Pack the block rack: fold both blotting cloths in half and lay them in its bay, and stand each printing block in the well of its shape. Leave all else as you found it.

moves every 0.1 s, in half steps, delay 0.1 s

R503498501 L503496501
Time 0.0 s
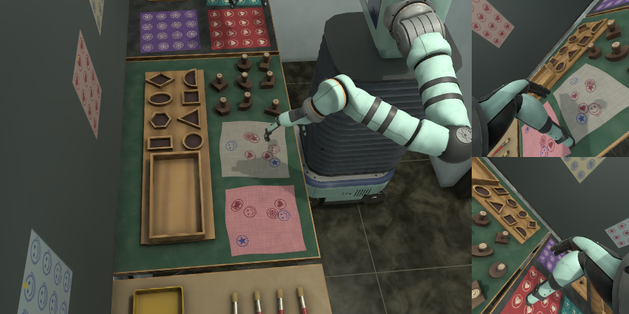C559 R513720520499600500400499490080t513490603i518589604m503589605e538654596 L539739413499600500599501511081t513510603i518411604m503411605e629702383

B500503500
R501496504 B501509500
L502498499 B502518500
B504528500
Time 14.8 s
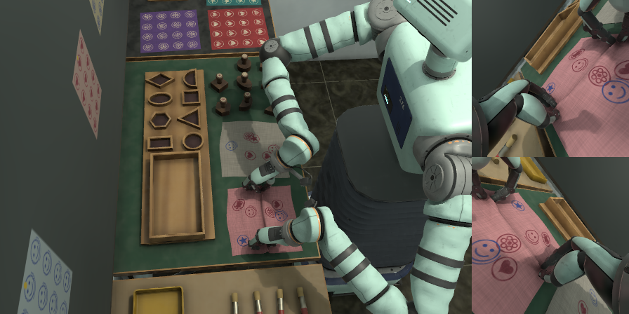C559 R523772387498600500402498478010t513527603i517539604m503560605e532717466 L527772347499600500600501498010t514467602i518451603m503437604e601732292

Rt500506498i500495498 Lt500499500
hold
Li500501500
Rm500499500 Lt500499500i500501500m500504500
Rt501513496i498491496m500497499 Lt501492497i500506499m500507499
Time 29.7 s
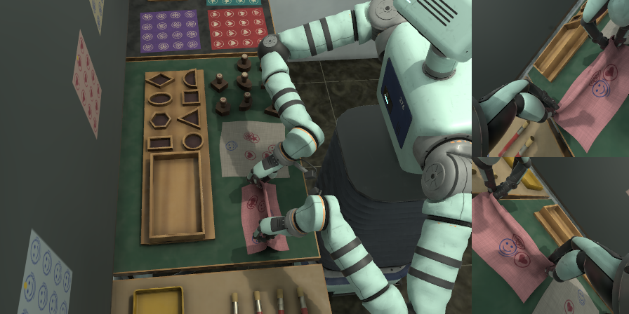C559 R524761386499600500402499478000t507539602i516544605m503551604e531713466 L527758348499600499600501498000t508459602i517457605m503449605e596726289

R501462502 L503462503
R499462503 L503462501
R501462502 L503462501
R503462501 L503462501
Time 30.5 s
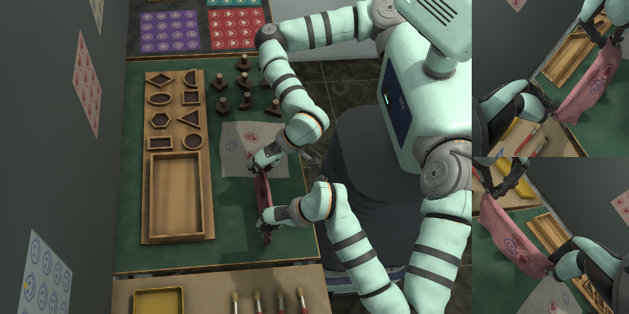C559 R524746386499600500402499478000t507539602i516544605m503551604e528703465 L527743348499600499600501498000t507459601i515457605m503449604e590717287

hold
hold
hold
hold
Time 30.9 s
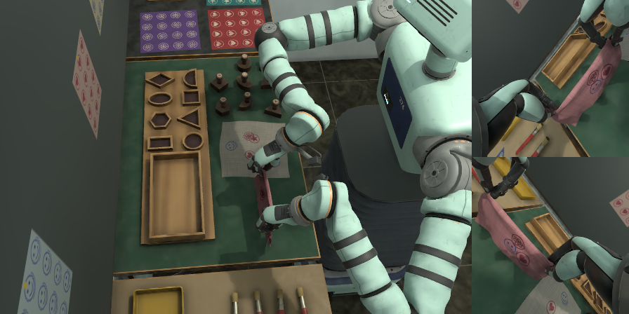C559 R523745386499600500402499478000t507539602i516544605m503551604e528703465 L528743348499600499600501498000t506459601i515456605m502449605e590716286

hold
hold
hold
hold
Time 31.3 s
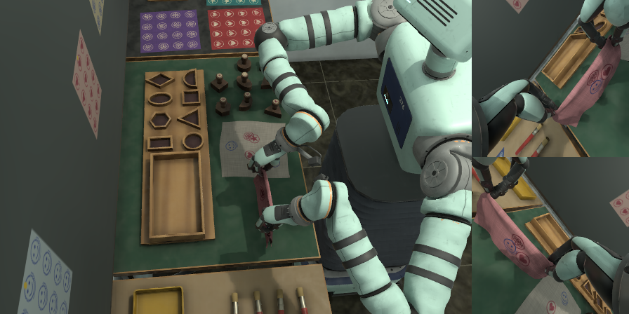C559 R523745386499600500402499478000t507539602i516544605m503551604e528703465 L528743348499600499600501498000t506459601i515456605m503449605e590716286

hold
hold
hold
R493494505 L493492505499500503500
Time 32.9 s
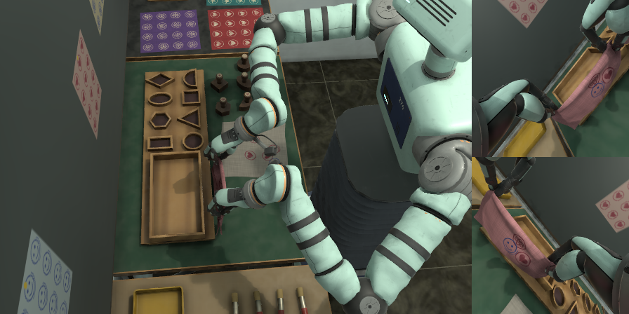C559 R492743394485599498404485479000t507539602i516544605m503551604e528704475 L496738356485599497599515498000t506459601i515457605m503449605e570722301

R444496520499500509500e500494511 L443494519500500511500
R445498518499500509500 L442494517500500511500
R446496515499500509500 L445494512499500509500
R448496510499500509500 L448496508499500509500
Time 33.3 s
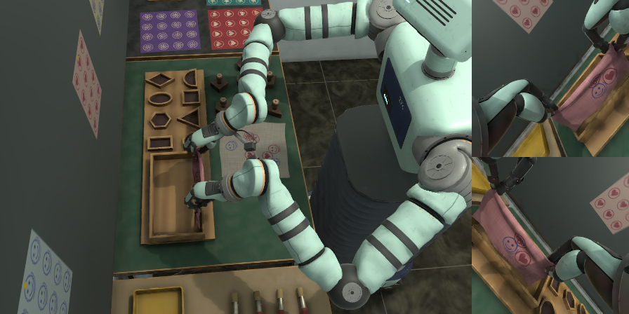C559 R479743398478598498405479479000t507539602i516544605m503551604e528703477 L483737360479598497598521498000t506459601i515457605m503449605e563722308

R451496505498500507500 L451498505499500509500
R452498503498500507500 L454500502499500509500
R454500502498500507500 L454500502501500508500
R456500501498500507500 L456500501501500508500
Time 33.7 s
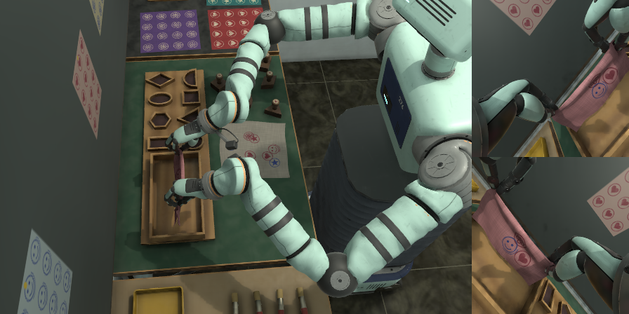C559 R467743399474596498406474479000t507539602i516544605m503551604e528703476 L471737361474596496597526497000t506459601i515457605m503449605e558721314

R456498503498500507500e498494482 L458500502498500507500
R461500504498500507500 L462502501498500507500
R466504500498500507500 L467506502500500506500
R474510499 L474508499500500506500
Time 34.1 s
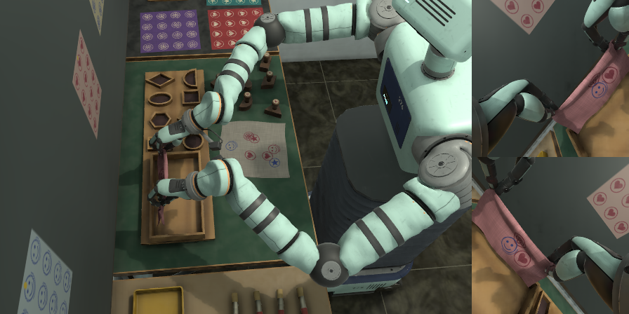C559 R456743399469595497407469479000t507539602i516544605m503551604e527702472 L461738361470595496595530497000t506459602i515457605m503449605e554720318

R480512499499500504500 L480512499500500506500
R487510498500500506500 L485512499500500506500
R490508502 L489508500
R494504502499500503500 L494504500
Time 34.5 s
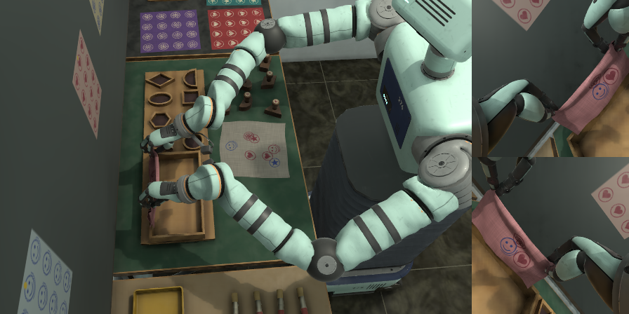C559 R451746399466594497408466479000t507539602i516544605m503551604e528703469 L455741361466594496594534497000t506459602i515457605m503449605e553721321

R498500501 L496500501
hold
hold
hold
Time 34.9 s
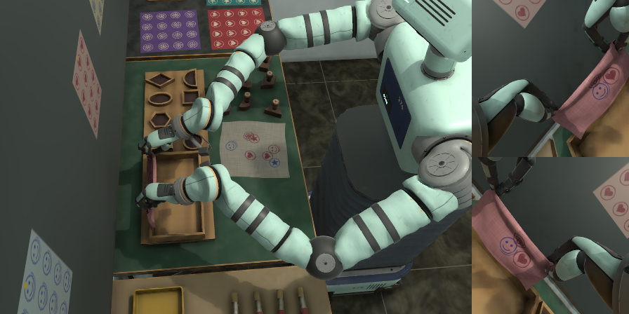C559 R450747399465594497409465479000t507539602i516544605m503551604e528704468 L454743361466594496594534497000t506459602i515457605m503449605e553721322

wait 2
R503502503 L503500501
R503506503 L503506501
R503510501 L502510499
R503514501 L502512499
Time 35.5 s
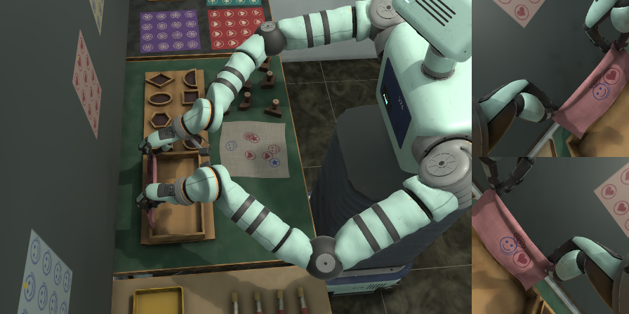C559 R450748399465594496409465479000t507539602i516544605m503551604e528705468 L454743361465594496594534497000t506459602i515457605m503449605e553721322

R505516502 L505512502
R509514501499500503500 L507512502
R513512502 L510512503
R517512505 L514512503
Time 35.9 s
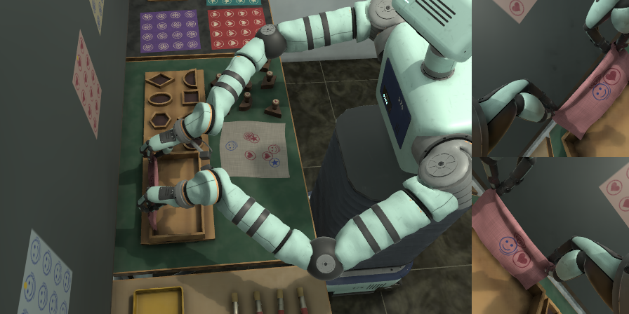C559 R450752399464593496409464479000t507539602i516544605m503551604e529707468 L454747361466594496594534497000t506459602i515457605m503449605e554723322

R517510505501500502500 L518510502
R516510503 L518508502
R516508503499500503500 L518508502
R514506503499500503500 L518510502
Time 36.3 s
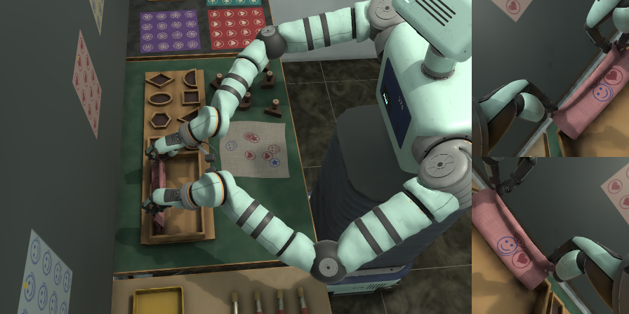C559 R453755399463593496409463479000t507539602i516544605m503551604e529710469 L457750361465594496594535497000t506459602i515457605m503449605e556725321

R514506503e501502502 L518510504499500498500
R516506503501500502500 L520510501
R516506503 L520510501501500497500
R514506503 L518510502501500497500
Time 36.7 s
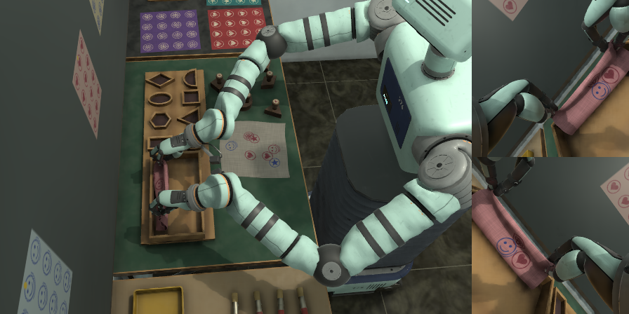C559 R456757400462592496410462479000t507539602i516544605m503551604e530711471 L461753362466594496594534497000t506459602i515457605m503449605e558728320

R513506502499500503500 L518510502e505502496
R514506503 L520510503499500498500
R516506503 L520508501
R516506503501500502500 L518508502501500497500
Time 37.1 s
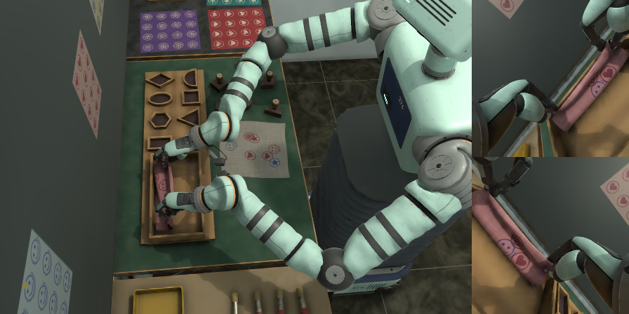C559 R459760400460592496410460479000t507539602i516544605m503551604e530713473 L465756362468595496595532497000t506459602i515457605m503449605e560729318

R516506503 L518510502501500496500
R516506503499500503500 L520510503
R514506503499500503500 L520510503499500498500
R514504503 L518512502501500496500
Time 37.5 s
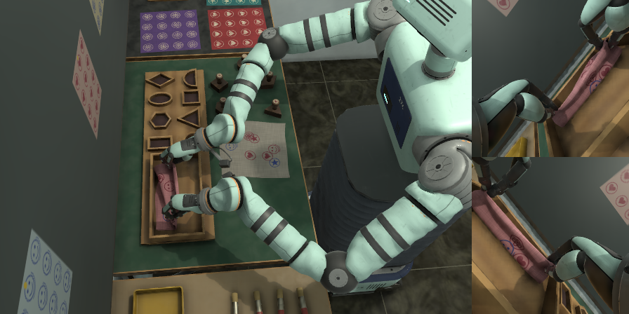C559 R462762400459591496411459480000t507539602i516544605m503551604e531715474 L468759362470595497595530497000t506459602i515457605m503449605e562731317

R514504503501500502500 L518510502501500496500
R513506502 L518508502
R511504500499500503500 L516506503499500498500
R509502501 L511504502
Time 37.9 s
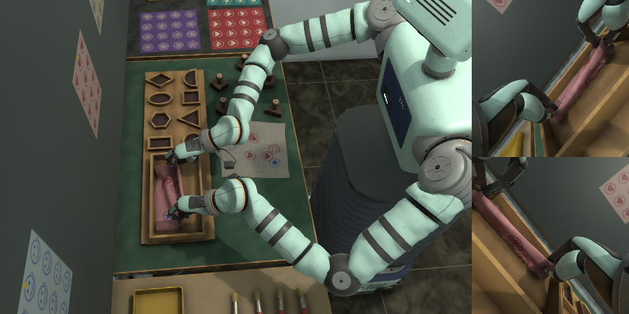C559 R464764400458591496412458479000t507539602i516544605m503551604e532717475 L472762363472596497596528498000t506459602i515457605m503449605e565733316

R507500502 L509502501501500497500
R504500501
hold
L503496501
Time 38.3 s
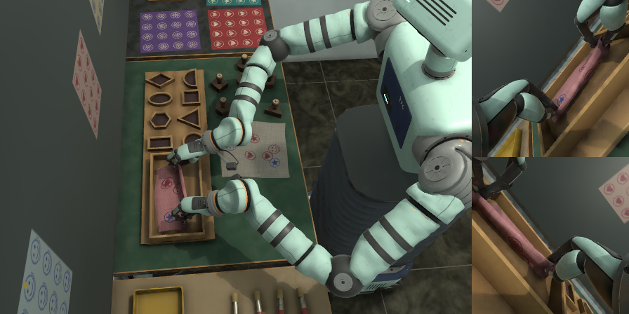C559 R465764400457590495412457480000t507539602i516544605m503551604e533718476 L474763363473596497596527498000t506459602i515457605m503449605e565734316

hold
hold
R503496503501500502500
Rt507507497i501492496m500498499 Lt508494497i502508496m501504498
Rt506493501i502504499m500503500 Lt507509502i502496500m501498500
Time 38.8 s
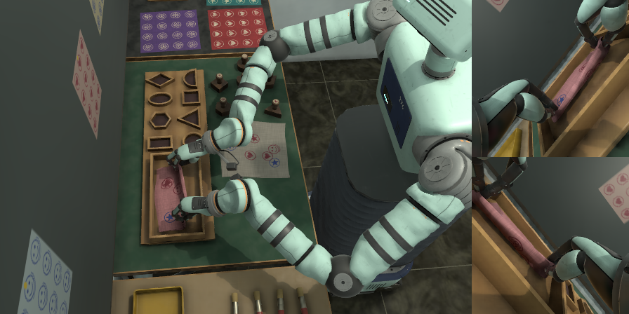C559 R465764400457590496412457480000t507538602i516544605m503551604e533719476 L474763363473596497596526498000t506459602i515457605m503449605e565734316

Rt505483503i502513500m500507501 Lt506519503i502486501m501494501
Rt505481503i501515500m500508501 Lt506521503i502484501m500493501
Rt502485502m500505501 Lt504517502i501486500
Rt501494501i500505501 Lt501507500i501495499m500498500
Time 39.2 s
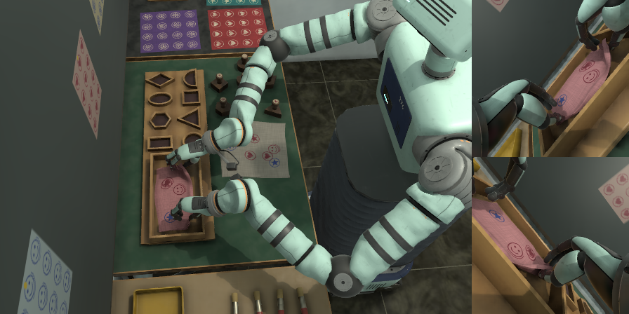C559 R465764400457590496412457480020t513524604i518556605m503557605e533719476 L474763363473596497596526498020t513476604i518444606m503443605e565734316

Rt500499500i500501500 Lt500501500i500499500
Li500501500
R503494501 L503494501
R504494501
R504492501499500498500 L503492501
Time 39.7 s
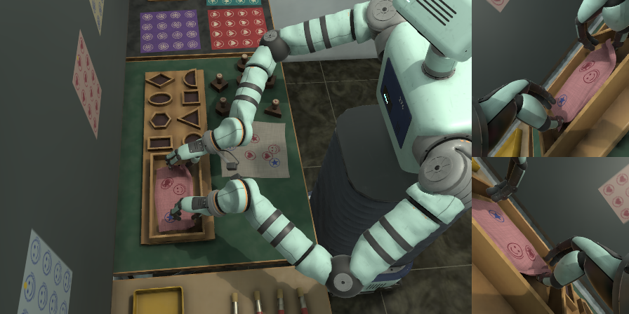C559 R465764400457590496412457480025t513521604i518558605m503558605e533719476 L474763363473596497596526498025t513479604i518442605m503442605e565734316

R507488502 L503490501
R507482502501500496500 L504486501499500498500
R507478502502500493500e492480501 L504482501499500496500
R510472503501500491500 L505476502501500496500
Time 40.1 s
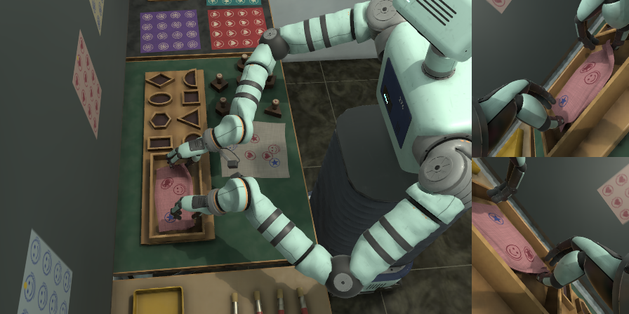C559 R466762400459591496411459479025t513521604i518558605m503558605e533718476 L474761363474597497597525498025t513479605i518442605m503442605e565733316

R512466504500500487500 L507470502500500494500
R511460507502500482500 L505462502501500491500
R512456509503500478500 L504458505501500491500
R512460509501500478500 L506460504501500491500
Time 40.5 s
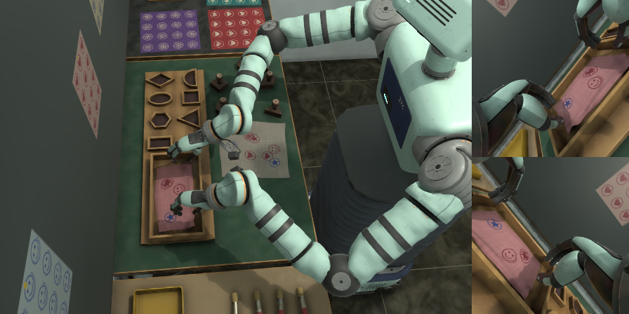C559 R469755401470595497407470479025t513521604i518558605m503558605e531712478 L475754363480598498598520498025t513479605i518442605m503442605e563731316

R509464507502500482500 L506462504501500491500
R506474506502500489500 L505474502
R504484505500500494500 L503484503499500498500
R503492503
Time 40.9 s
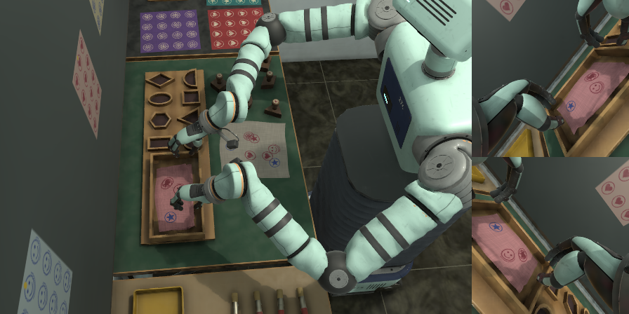C559 R471749403481598498404480479025t513521604i518558605m503558605e529707479 L476749364485599498599515498025t513479605i518442605m503442605e560727316

L503496501
hold
hold
R517496513501502497500t500494500i500506500m500506500 L515498512501500497500t500506500i500494500m500494500e496496501
R533496526501502496500t500488500i500511500m500512500 L529498526501500496500t500511500i500489500m500488500
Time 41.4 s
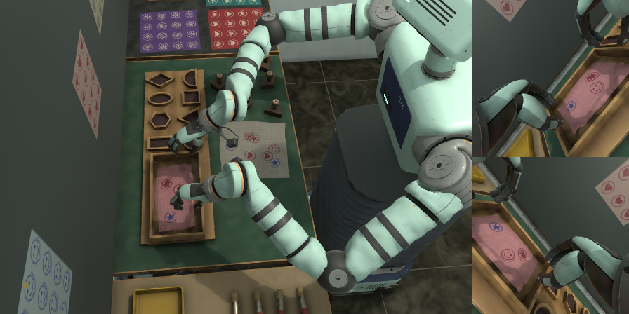C559 R471749403482598498404482479025t513521604i518559605m503558605e529707479 L476748364485599498599515498025t513479605i518442605m503442605e560727316

R546494539500502494500t500483500i500516500m500516500e505494543 L541496538501502496500t500516500i500484500m500484500
R556494548502502493500m500513500 L551496547500504494500t500513500m500487500
R562496554501502491500 L556498554500504494500
R565498557501504491500 L557502558500504494500
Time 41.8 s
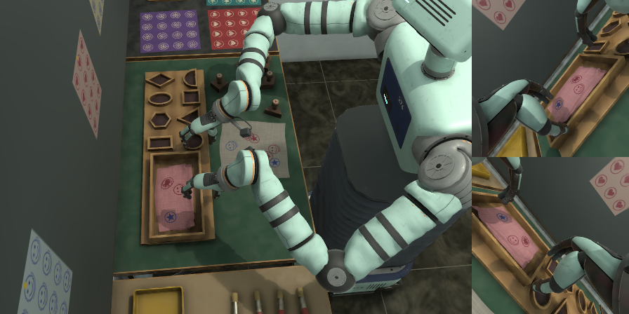C559 R482748412486599498403486480056t513505605i518574605m503574605e530706489 L486748373489599498599511496056t513494605i518426605m503426605e560728317

R565502557501504491500 L557506558500502494500
R567508555501504491500 L558510555500502494500
R567512555501504491500 L558516554500504494500
R565516555501502491500 L558518554502504493500
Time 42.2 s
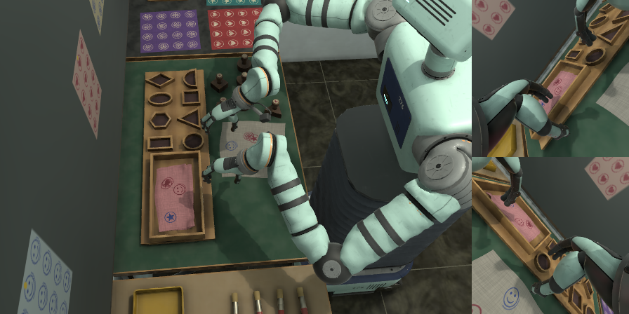C559 R496750424491600499402491483060t513503604i518575605m503576605e535706502 L499751385493600498600507494059t513497605i518425605m503424605e560733322

R563520556502502493500e530494553 L558518555502502493500
R563522556502504493500 L558520555500502494500
R560524553502504493500 L554522550
R553526547502502493500 L548524544501502496500
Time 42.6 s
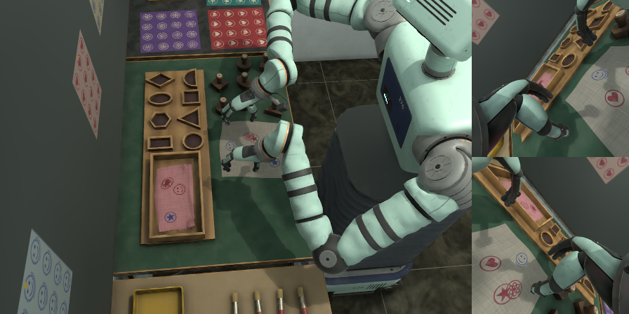C559 R510755436496600499401496485060t513503604i518575605m503576605e542705514 L511756397497600499600503492059t513497605i518425605m503424605e562739330

R543532536 L540530534
R532536524 L530534525499502498500
R523538515 L521534516e510508503
R515536512 L515536507
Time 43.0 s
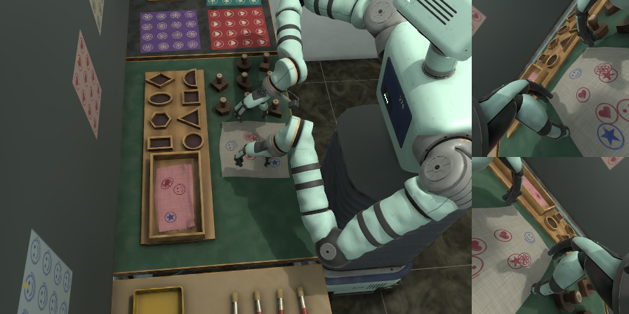C559 R518762444498600499401498486060t513503604i518575605m503576605e549708522 L519763405499600499600501491059t513497605i518425605m503424605e565744335

R508530505 L510530503
R503526503 L504522501
R502516499 L502514499
R501506497 L501506497
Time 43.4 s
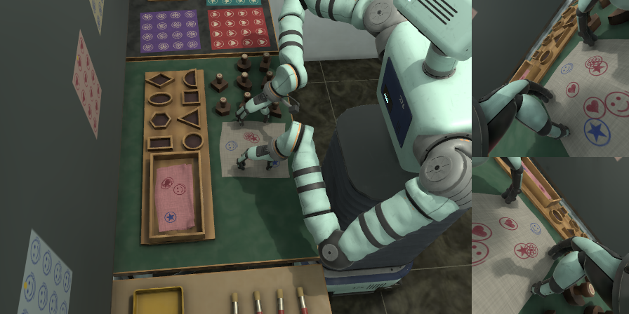C559 R519770445499600500401499486060t513503604i518575605m503576605e552712523 L520770406499600499600501491059t513497605i518425605m503424605e567745335

L501500497
R502496499
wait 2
L502498499
hold
R501496497
R503496497
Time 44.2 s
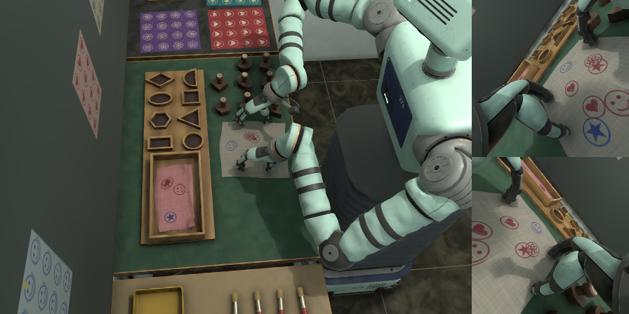C559 R519770445499600500401499486060t513503604i518575605m503576605e552713523 L520771405499600499600501491059t513497605i518425605m503424605e567745335

hold
R501498497
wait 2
R502498499 L502500499
R502504499 L502504499
